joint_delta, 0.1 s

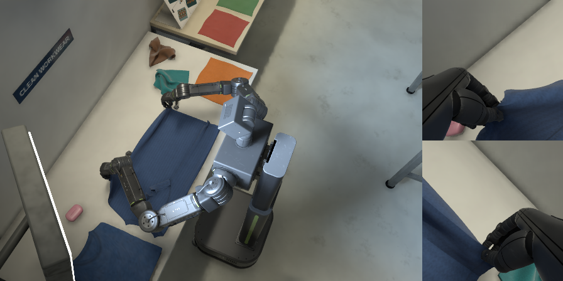R joints 33 49 -42 100 35 -64 39, 560 -269 859, 0 0 -100, 100 0 0, 0, tips 14 34 103, 19 47 105, 4 46 105, -11 41 102, -23 42 92. L joints 56 42 -59 92 36 -73 53, 619 227 918, 1 0 -100, -99 -15 -1, 0, tips 12 -34 105, 16 -47 107, 3 -44 106, -11 -39 102, -23 -39 92. Torso joints 739. Base. Camera -87 769 2641, 17 -46 -87, -92 -39 3

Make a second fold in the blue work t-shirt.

R484521506540501489518500t500517493i498488495m500495498r500501500l500500500 L520565463606529470557500t503475489i501517493m501508496r500500500l500499500 B500500500
